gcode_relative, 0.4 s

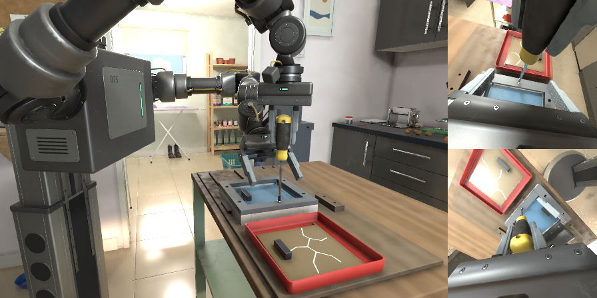R 534 -89 1106, 0 0 -100, -98 21 0, 32. L 524 -75 1008, 32 -72 -61, -91 -40 0, 110. Base. Camera 474 -670 1216, -12 97 -23, 99 12 0

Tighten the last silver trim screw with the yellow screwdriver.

T1 G91 G1 X-0.8 Y0.0 Z7.5 A0.1 B-0.4 C10.1 S0.3
